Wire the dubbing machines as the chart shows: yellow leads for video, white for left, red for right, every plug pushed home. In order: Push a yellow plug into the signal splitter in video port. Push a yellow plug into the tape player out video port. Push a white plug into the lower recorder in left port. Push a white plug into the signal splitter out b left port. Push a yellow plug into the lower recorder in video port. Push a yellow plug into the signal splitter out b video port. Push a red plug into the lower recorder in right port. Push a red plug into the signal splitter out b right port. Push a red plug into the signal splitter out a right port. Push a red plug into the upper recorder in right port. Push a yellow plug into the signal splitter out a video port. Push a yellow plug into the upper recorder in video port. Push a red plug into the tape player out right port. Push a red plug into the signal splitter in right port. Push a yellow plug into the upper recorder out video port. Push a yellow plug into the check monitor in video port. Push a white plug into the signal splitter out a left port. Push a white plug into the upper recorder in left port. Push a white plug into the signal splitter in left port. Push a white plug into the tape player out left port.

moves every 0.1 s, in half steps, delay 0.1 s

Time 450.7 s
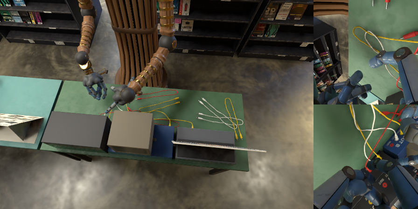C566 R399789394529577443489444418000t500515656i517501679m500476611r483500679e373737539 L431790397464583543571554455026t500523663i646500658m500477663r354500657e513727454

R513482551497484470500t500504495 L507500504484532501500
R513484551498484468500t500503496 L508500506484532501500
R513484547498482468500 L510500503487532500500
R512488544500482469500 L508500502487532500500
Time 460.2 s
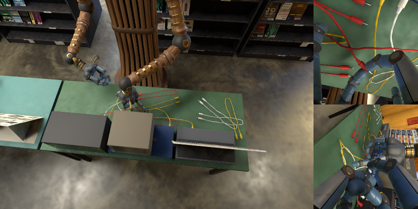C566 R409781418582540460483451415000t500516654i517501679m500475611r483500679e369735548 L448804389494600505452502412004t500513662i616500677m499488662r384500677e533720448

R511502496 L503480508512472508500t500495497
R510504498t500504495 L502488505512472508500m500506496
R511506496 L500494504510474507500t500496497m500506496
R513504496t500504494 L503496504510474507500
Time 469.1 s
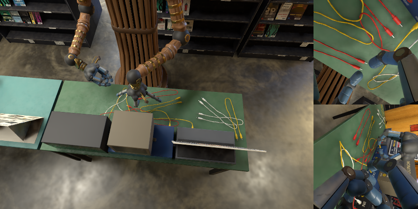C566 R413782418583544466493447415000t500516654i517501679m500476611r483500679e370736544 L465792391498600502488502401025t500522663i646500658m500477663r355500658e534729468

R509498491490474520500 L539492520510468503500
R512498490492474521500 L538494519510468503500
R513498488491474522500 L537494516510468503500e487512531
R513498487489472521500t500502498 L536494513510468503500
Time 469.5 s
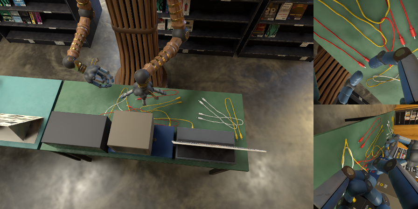C566 R415782416582554479518442421000t500517652i517501679m500476611r483500679e371738535 L473791395494599508513509401025t500522663i646500658m500477663r355500658e533732476

R516500486490472520500t500502499 L535494511510466503500
R517500484490474520500 L534496508511466501500
R520498483489474521500t500502499 L532496507511468501500
R520500483489474521500t500502500 L532496503510468503500
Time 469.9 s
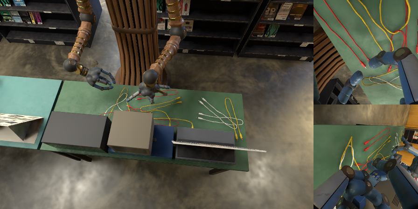C566 R418782413576564490542440432000t500517654i517501679m500476611r483500679e374739524 L480790397488598514538517409025t500522663i646500658m500477663r355500658e530734482

R522500482490474520500 L530498499510468503500
R523500480490474520500 L529500496508468502500
R525500477489474521500t500504495 L527500496508468502500
R525502477489474521500 L525500495510468503500
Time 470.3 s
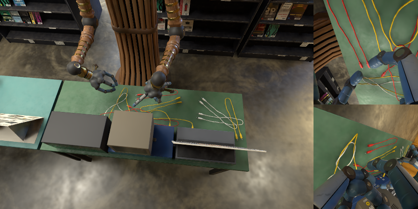C566 R422783409567575499563443448000t500515656i517500679m500476611r483500679e380739514 L487789396482597517558524423025t500522663i646500658m500477663r355500658e528735484

R525504477489474521500t500504494 L524500496510468503500
R528504476489474521500 L524500496508466502500
R530502477489474521500 L522498496507466504500
R530504475489474521500 L523498494509468504500
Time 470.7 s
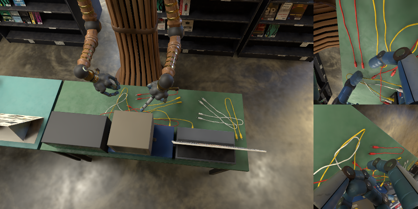C566 R428785403554584505580450467000t500517652i517501679m500476611r483500679e387739504 L493790395475595518576531442025t500522663i646500658m500477663r355500658e527735485

R531506473490474520500 L523500494510468503500
R533508470490474520500t500502499 L522502496508468502500
R538510468489474521500 L521502497507468504500
R547518459489476521500t500502499e550482454 L521502497509468504500
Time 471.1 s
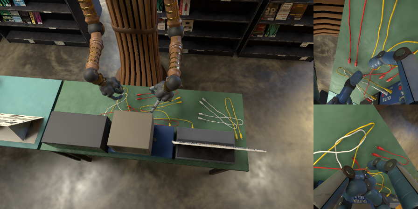C566 R435787397539592508592462488000t500517652i517500679m500476611r483500679e394737495 L498790393468593518586536465025t500522663i646500658m500477663r355500658e526735485

R559530449488476519500t500502499 L520502496510468503500
R567540446488476519500t500502500 L517502497508468502500
R562550448488478519500t500502500 L514502498508472502500
R547558461489480517500t500503498 L512502499505476503500
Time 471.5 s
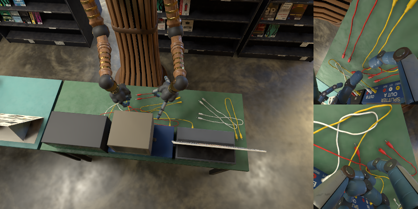C566 R447794386524597507597475509000t500516655i517500679m500476611r483500679e405732483 L502791392461591515591540491025t500522663i646500658m500477663r355500658e526736485

R526564479491484513500t500504495 L509500500504482502500
R510562494492492507500 L505500503503488499500
R502552501495498502500t500504494
R498534504 L498498504500500500500
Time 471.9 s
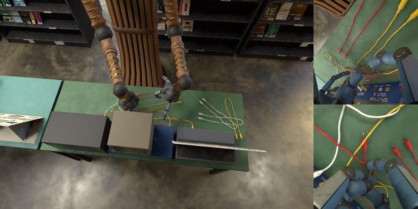C566 R454807380513599504597486522000t500516654i517501679m500476611r483500679e411728476 L505791391458590513591542505025t500522663i646500658m500477663r355500658e525736486

L499498502
hold
Rt500502498
Rt500502499
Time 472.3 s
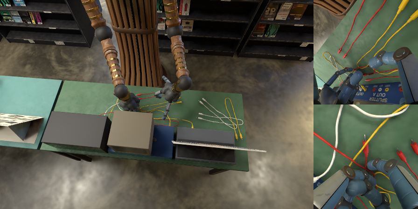C566 R454812380513599503597486522000t500517652i517501679m500476611r483500679e411728476 L505791391458590513591542506025t500522663i646500658m500477663r355500658e525736486

hold
R496498503t500502499
R495498502t500502499 L496498504
Rt500502500
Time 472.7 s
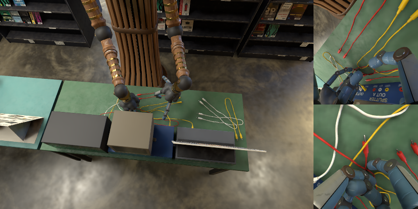C566 R454812380514599503597486522000t500517653i517501679m500476611r483500679e410728476 L505791391458590513591542505025t500522663i646500658m500477663r355500658e525736486

Rt500502500 L496496503
Rt500502498
Rt500504495
Rt500504494i489499496r511500496
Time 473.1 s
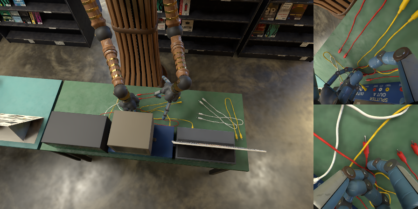C566 R454812380514599503597486522000t500515655i517501679m500476611r483500679e410728476 L504791391458590513591542505025t500522663i646500658m500477663r355500658e524736486

Rt500504495i487499494r512500495
Ri487500494r512500494
Ri489500494r511500494
Ri489500494r511500494
hold
Rt500502498
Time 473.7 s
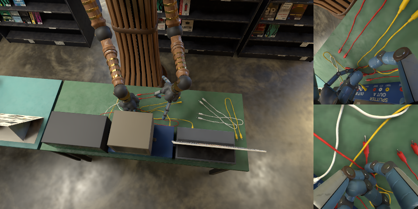C566 R454812380514599503597486522000t500517653i509500677m500476611r490500676e410728476 L504791391458590513591542505025t500522663i646500658m500477663r355500658e524736486

Rt500502499
hold
Rt500502499
Rt500502500
Rt500502500
Rt500502498
R496496504t500504495
R488488514t500504494
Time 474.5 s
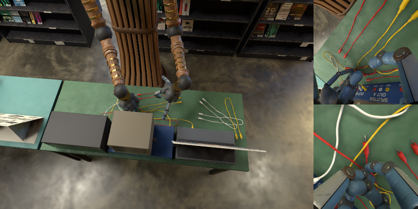C566 R454812380514599503597486522000t500515656i509500677m500476611r490500676e410728476 L504791391458590513591542505025t500522663i646500658m500477663r355500658e524736486

R479482523t500504495
R470478530t500503496
R465480534
R462484537
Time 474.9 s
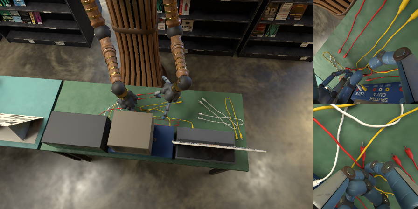C566 R450809384514599503597486522000t500517652i509500677m500476611r490500676e407731481 L504791391458590513591542505025t500522663i646500658m500477663r355500658e524736486

R461490538
R460494540t500502499
R462496541
R460496540t500502499
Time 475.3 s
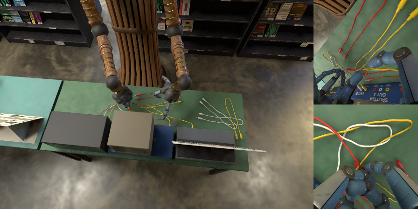C566 R441806392514599502597486522000t500517652i509501677m500476611r490501677e400735490 L504791391458590513591542505025t500522663i646500658m500477663r355500658e525736486

R456496538t500502499
R455498536t500502500
R455498531501498498500t500502500
R452498530501496498500
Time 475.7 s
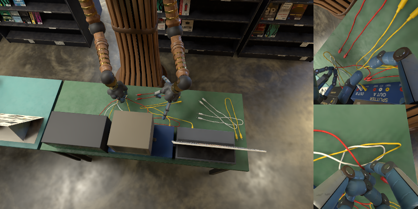C566 R432805400514599502597486522000t500516655i509501677m500476611r490501676e393737499 L504791391458590513591542505025t500522663i646500658m500477663r355500658e525736486

R450498529502496501500t500504495
R451498527502496501500
R452498525500496500500t500504494
R453500523
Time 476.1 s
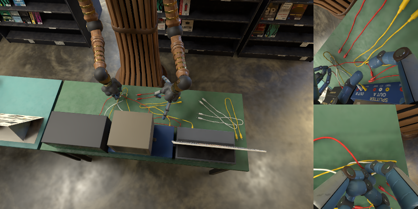C566 R422805406514599503596486524000t500516654i509501677m500476611r490500676e388739505 L504791391458590513591542505025t500522663i646500658m500477663r355500658e525736486

R456500521500498500500
R465500516
R475498510500498500500
R486498506t500502498 L499500502
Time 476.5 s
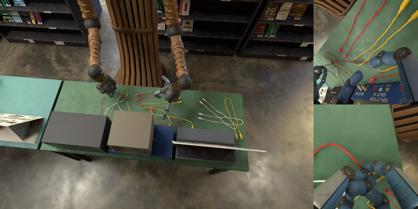C566 R413805410514599503595486526000t500517652i509500677m500476611r490500676e384739510 L504791391458590513591542505025t500522663i646500658m500477663r355500658e525736486

Rt500502499
hold
Rt500502500
R496500503t500502500
R485498499t500502500
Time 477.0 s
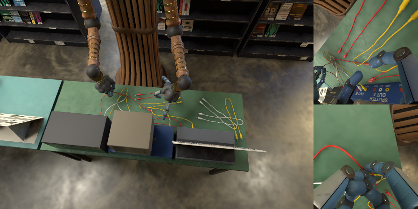C566 R411805411514599504595486527000t500517654i509500677m500475611r490500676e384739511 L504791391458590513591542505025t500522663i646500658m500477663r355500658e525736486

R470498496t500503498
R461496494t500504495
R454498493
R453498487t500504494
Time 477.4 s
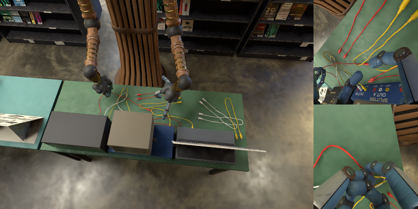C566 R406805409514599504595486527000t500516655i509500677m500476611r490500676e383739511 L504791391458590513591542505025t500522663i646500658m500477663r355500658e525736486

R453498486
R453498486
R453500486
R453498483t500502498
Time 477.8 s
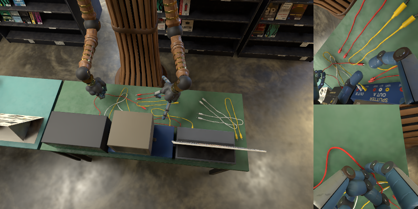C566 R396805406514599504595485527000t500517652i509500677m500476611r490500676e384739508 L504791391458590513591542505025t500522663i646500658m500477663r355500658e525736486

R453496481501498503500t500502499
R454498479
R457500479t500502499
R460500478t500502499
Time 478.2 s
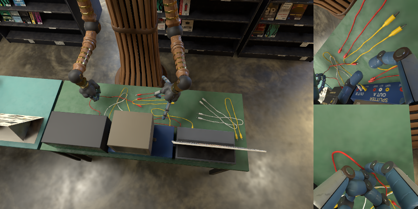C566 R385805402514599505595486528000t500517653i509500677m500476611r490500676e385738502 L504791391458590513591542505025t500522663i646500658m500477663r355500658e525736486

R464500482498498499500t500502500
R471498486t500502500
R479498492499500502500t500502498e510496480
R488498496t500504495
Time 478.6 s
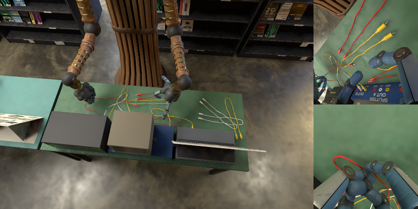C566 R378805397515599504595485529000t500515656i509500677m500476611r490500676e386738497 L504791391458590513591542505025t500522663i646500658m500477663r355500658e525736486

Rt500504494
R499498502t500504495
Rt500503496
hold
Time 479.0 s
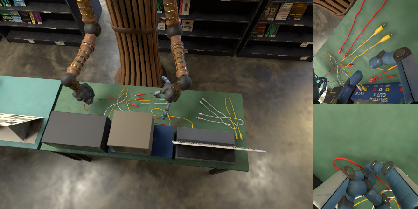C566 R376805396514599504595486528000t500517653i509500677m500476611r490500676e387737496 L504791391458590513591542505025t500522663i646500658m500477663r355500658e525736486

Lt500499500m500501500
L498498504501494498500t500495500m500505500
Rt500502499 L498498504502486496500t500495500
L496498504504478493500t500495500m500505500
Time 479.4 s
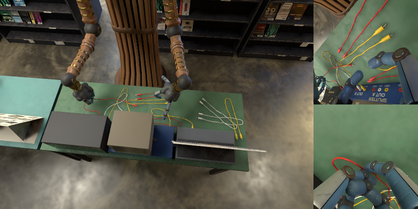C566 R376805396513599504595486528000t500517652i509500677m500476611r490500676e387737496 L504791391458590512591541509020t500519663i646500658m500479663r355500658e524736487

Rt500502499 L496498504504472491500t500495500m500505500
Rt500502499 L496500507504470491500t500495500m500505500
Rt500502500 L496502507504468491500t500495500m500505500
Rt500502500 L495504506505468489500t500495500m500506500
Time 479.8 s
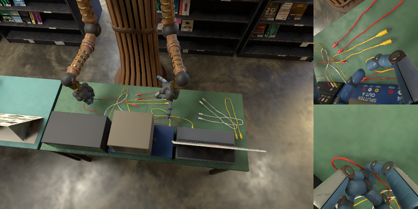C566 R376805396513599504595486528000t500516654i509500677m500475611r490500676e387737496 L504791392462592506589535530008t500513663i646500658m500485663r355500658e517738490

L495504506504470488500t500495500m500506500
Rt500504495 L496506507504470488500t500495500m500506500
L496506507504470491500t500499499m500502498
Rt500504494 L495506506504470491500t500496497i497500503m500507495r503500502
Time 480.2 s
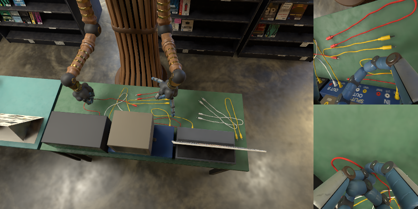C566 R376805396513599504595486528000t500516655i509500677m500476611r490500676e387737496 L503793393468595501581527552000t500508664i646500658m500491664r355500658e509739494

L495508506505470489500t500493494i493500506m500511491r508500506
L493508505505470489500t500491494i493500506m500513491r508500506
L496506504503468490500t500492494i492500506m500512491r508500506
L495508506503468490500i492500506r508500506
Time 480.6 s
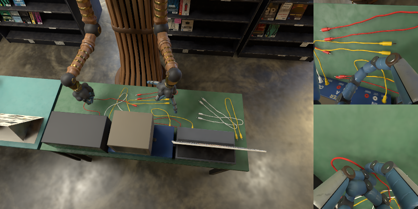C566 R376805396513599504595486528000t500517652i509500677m500476611r490500676e387737496 L503795393475597498568519571000t500506662i640500663m500492662r362500664e502739496

Rt500502499 L496510507505470489500i492500506r508500505
L495514506505470489500i492500505r508500505e478500504
Rt500502499 L497516505504470491500i492500505r508500505
Rt500502499 L496520507504470491500i493500504r508500504
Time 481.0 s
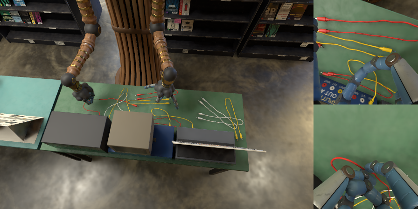C566 R376805396513599504595486528000t500517653i509500677m500476611r490500676e387737496 L502798394483598497550512586000t500506662i629500670m500492662r372500670e496739499

Rt500502500 L495522506504470488500i493500504r508500504
Rt500502500 L495526506504468488500i494500503r507500504
Rt500503498 L496530507504468491500i495500502
Rt500504495 L496532507504470491500i496500502r505500503
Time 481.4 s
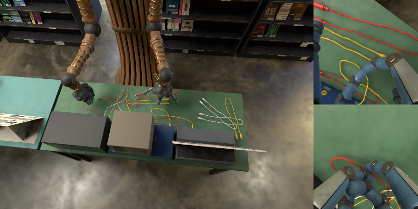C566 R376805396514599504595486528000t500515656i509500677m500476611r490500676e387737496 L502804395491600497528505596000t500506662i621500675m500492662r381500675e491739500

L496532507504470491500i496500502
Rt500504495 L495530506504472491500i496500502e490498497
Rt500503496 L496528504503474490500i497500501
L496528504501482494500
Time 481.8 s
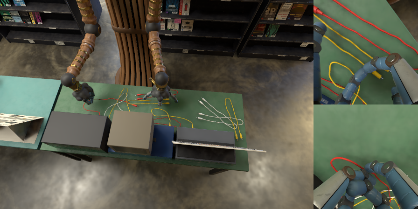C566 R376805396513599504595486528000t500517653i509500677m500476611r490500676e387737496 L501811396498600500506500600000t500506662i617500677m500492662r384500677e489739500

L497528505501492498500
L501522503
Rt500502498 L502518501
Rt500502499 L504516500
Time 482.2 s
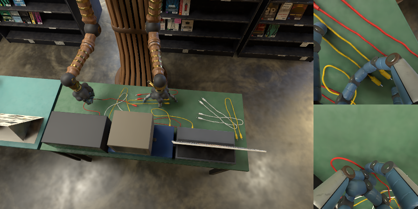C566 R376805396514599504595486528000t500517652i509500677m500476611r490500676e387737496 L501816397500600500500500600000t500506662i616501677m500492662r384501677e489738500

L511516501
Rt500502500 L520514501
L530514502
Rt500502500 L543514504
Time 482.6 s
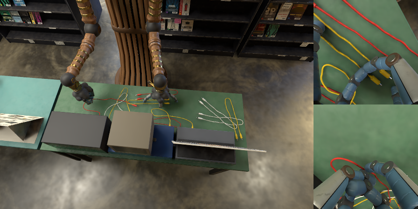C566 R376805396514599504595486528000t500516654i509500677m500476611r490500676e387737496 L502816396501600500500500600000t500506662i622501674m500492662r386501678e490739500

Rt500503498 L552514504
Rt500504495 L555514503
L557512502500500504500i492500504
Rt500504494 L557512502
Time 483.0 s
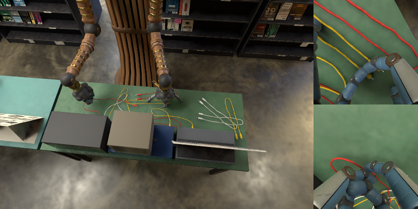C566 R376805396514599504595486528000t500516654i509500677m500476611r490500676e387737496 L511816396502600500500500600000t500506662i625500672m500492662r386500678e492739499

L555514501
L551514501
L546514503i491500504
Rt500502498 L537512503i491500504
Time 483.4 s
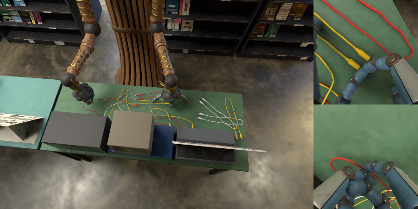C566 R376805396514599504595486528000t500517652i509500677m500476611r490500676e387737496 L521816396503600500501500600000t500506662i627500671m500492662r386500678e496739498

Rt500502499 L528512503i492500504
L521512504i493500504
Rt500502499 Li494500504
Rt500502499 Li493500504
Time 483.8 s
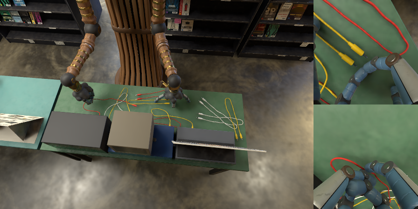C566 R376805396514599504595486528000t500517653i509500677m500476611r490500676e387737496 L524816396503600500501500600000t500506662i627500671m500492662r387500678e498739498

Rt500502500
Rt500502500 Li494500503
L503500504t500494495i495500503m500510492r494500497
Rt500504495 L498482504t500500498i505500497m500503496r485500493
L483474503t500506500i511500493m500496500r480500489
